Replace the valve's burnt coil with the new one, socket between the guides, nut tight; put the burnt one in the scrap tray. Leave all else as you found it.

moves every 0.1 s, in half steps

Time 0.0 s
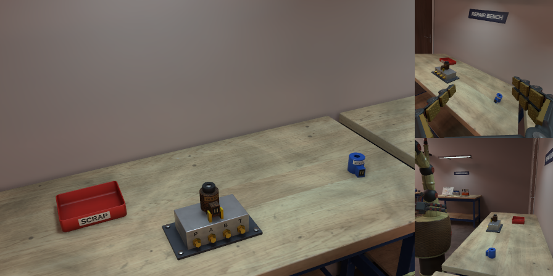C527 R623608449428517567561469573132e632503379

R498498499500500500460
R493498500498500499460
R483498500498500496460
R462500501493502490500
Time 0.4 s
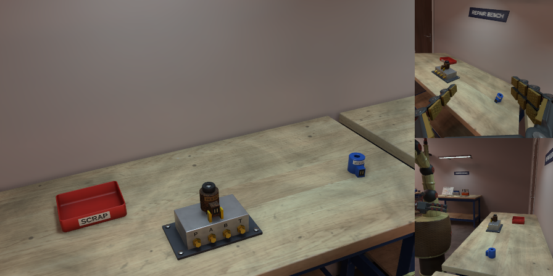C527 R621608450429519567561469573126e631503379

R439506505488504486460
R414508509483504480460
R396512510478504476460
R387512511476504472460
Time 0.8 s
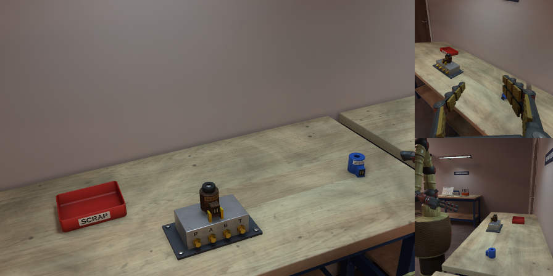C527 R602611452435539565558470576092e613495373

R387514511476504472460
R394510509477504473460
R405510507479506477461
R412508505481504479500e454492431
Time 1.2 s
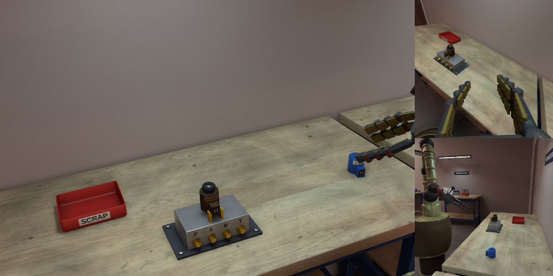C527 R580615455446560559556473578065e593489360

R414508506481504479500e473496445
R412506507481504479500e487494463
R411508509481504481500
R417508508481502481500
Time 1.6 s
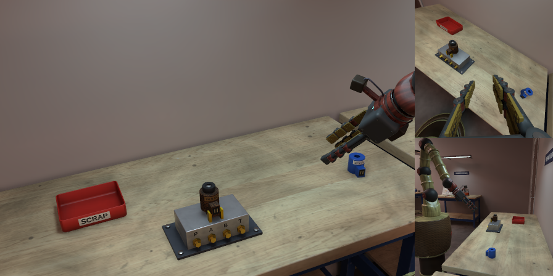C527 R562617457459575551554475580047e590488353

R422510507483502483500e497486528
R427508508485502484500
R436504505488502486500e486488542
R445502504488502489500
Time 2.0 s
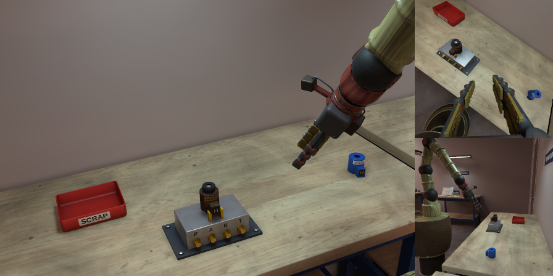C527 R547619459470585543553477582047e588484360

R452500504490502490500
R453502503489502492500
R453502503489500492500
R440504503488500489500
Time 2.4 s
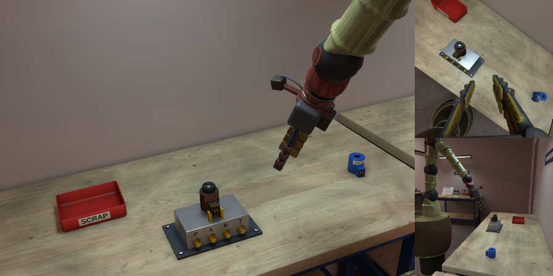C527 R537621460477590536552480583047e583483368

R424506506485502487500
R408510507481502486500
R396514510476502485500
R387518511473500485500
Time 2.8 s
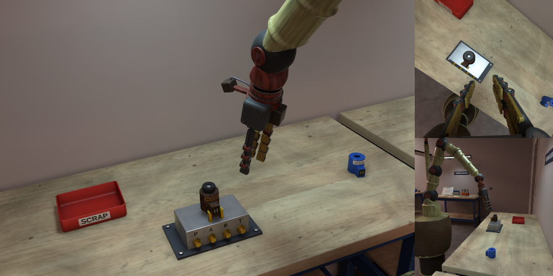C527 R517623463489597523551486585047e571486381

R386520510474500488500
R392522508476500489500
R412530505477500491500
R438536504480498493500
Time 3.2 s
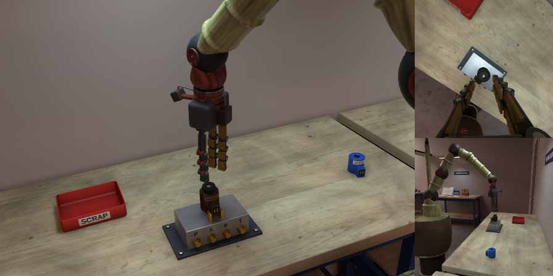C527 R495630465499600505550496586047e553496396

R465532504487498498500
R483520503493500500500
R496508499
hold
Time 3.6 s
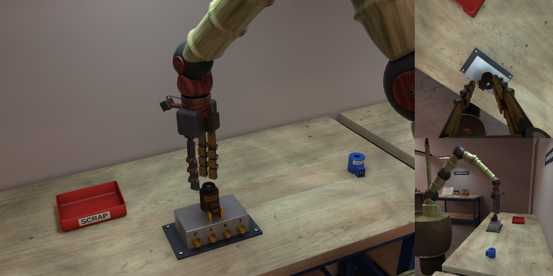C527 R491634465501600500550500586047e547502402

hold
hold
hold
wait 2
R506494499
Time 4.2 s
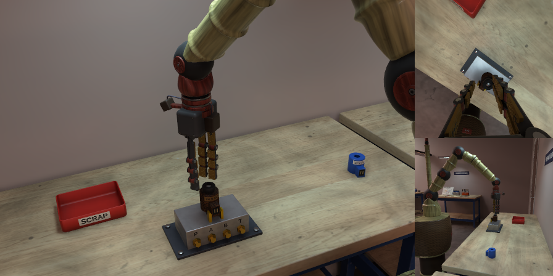C527 R491634465500600500550500586047e547502402

R507492500
hold
hold
hold
R504498501500500500494
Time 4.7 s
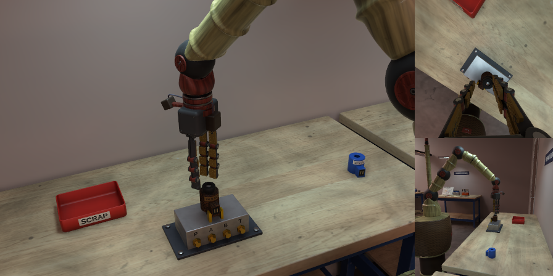C527 R492634465500600500550500586047e547502402

R509500502
R512502501
R513502502
R513502502
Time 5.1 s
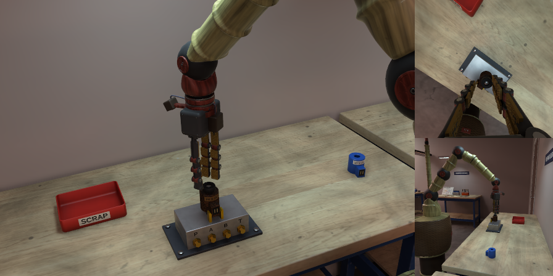C527 R493634466500600500550500586041e548502402

R513502502
R513502502
R512502504
R509504502
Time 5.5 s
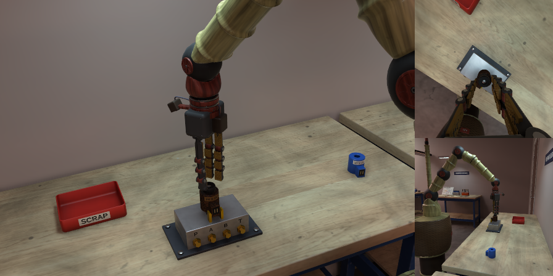C527 R495636467500600500550500586041e548502403

R504506501
R503508500
R503508500
R503508500
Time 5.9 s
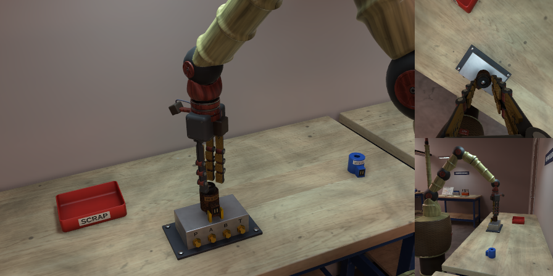C527 R496638467500600500550500586041e548503404

R503508500
R503506500
R501506498
R501504498
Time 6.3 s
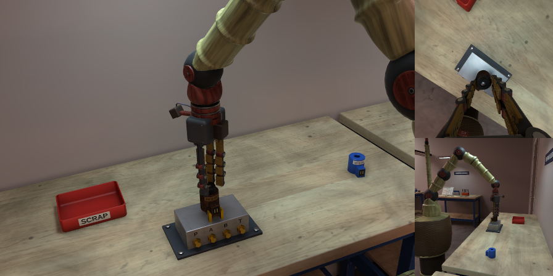C527 R496640467500600500550500586041e547503404

R503504500
R503506500
R503498500
hold
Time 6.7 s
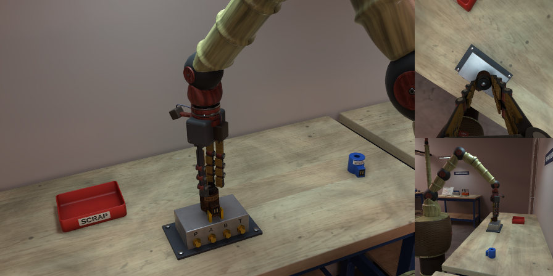C527 R496640467500600500550500586041e547504405

hold
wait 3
R503494500500500500479
R503490500
R503490500
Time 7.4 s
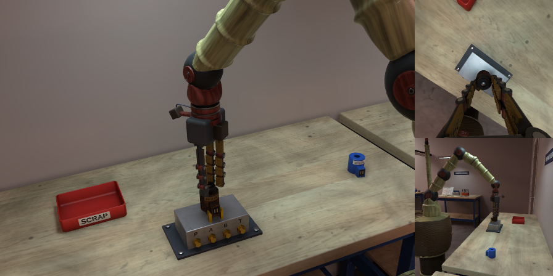C527 R496640467500600500550500586041e547503404

hold
hold
hold
hold
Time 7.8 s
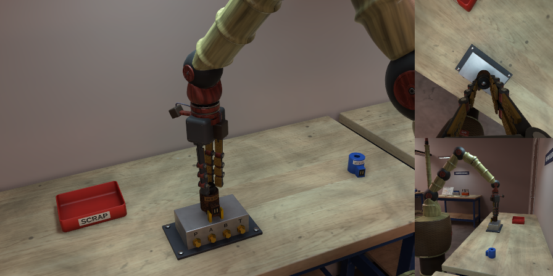C527 R496639466500600500550500586031e547503404

hold
R503496502500456500500
R503496502502410501500
R504496501502390501500
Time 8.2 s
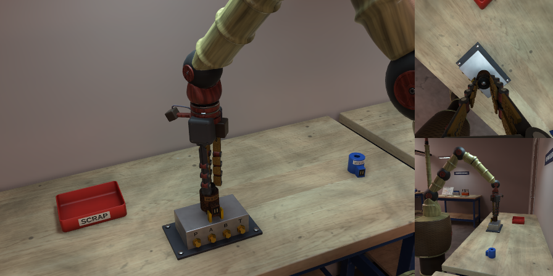C527 R496639467500600500521500598031e547503404

R503496500502390501500
R503496500502390501500
R504496498502390501500
R504496498502390501500
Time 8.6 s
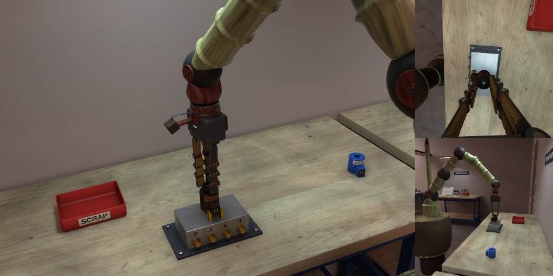C527 R496639467501600500444501583031e547503404

R504496495502390501500
R504496495500390503500
R506496495500390503500
R506496495500390503500
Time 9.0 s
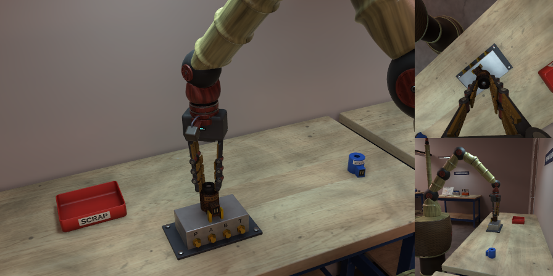C527 R495639467501600500402501517031e547503404

R506496495499390502500
R508496493499390502500
R509496494499390502500
R509496494498390499500
